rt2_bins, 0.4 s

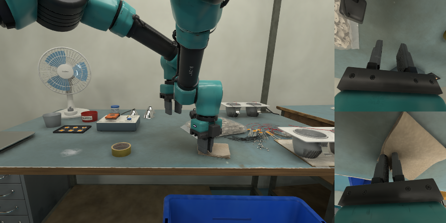R 757 -103 18, 0 0 -100, 87 -49 0, 11. L 800 49 122, 0 0 -100, -87 49 0, 32. Camera 223 -285 277, 82 52 -23, 53 -85 1

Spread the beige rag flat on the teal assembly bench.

0 130 127 128 128 128 128 239 128 128 128 128 128 128 168
